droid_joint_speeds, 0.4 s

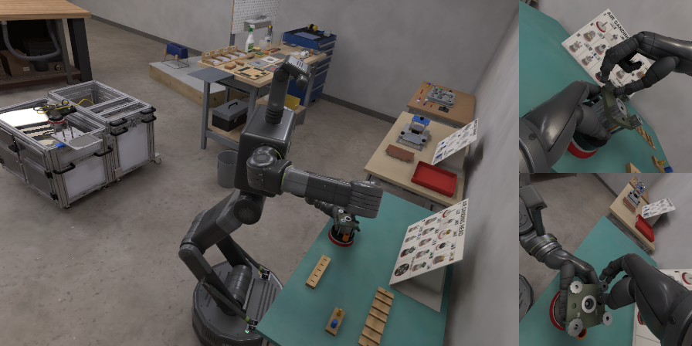R joints 102 19 -120 104 -99 27 -159, 409 51 947, 0 0 -100, 34 94 0, 22, tips 15 29 125, 24 65 126, 7 66 125, -10 40 66, -22 39 59. L joints -16 10 -19 110 68 -14 23, 388 16 895, 33 -94 -9, -94 -33 2, 58, tips -2 -10 125, 29 -86 128, 2 -79 133, -13 -118 118, -30 -109 99. Torso joints 347. Base. Camera 105 -1127 1840, -9 82 -56, 97 21 14

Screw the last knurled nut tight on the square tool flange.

[0.00, 0.00, 0.00, 0.01, -0.02, 0.00, 0.03, 0.97, 0.002, 0.015, -0.003, -0.001, -0.010, -0.002, -0.001, -0.013, -0.001, 0.000, 0.000, 0.000, 0.000, 0.000, 0.000, 0.00, 0.00, 0.00, 0.00, 0.00, 0.00, 0.00, 0.56, -0.004, -0.002, -0.001, 0.000, 0.000, 0.000, 0.000, 0.000, 0.000, 0.000, 0.000, 0.000, 0.000, 0.000, 0.000, 0.000, 0.000, 0.000, 0.000]
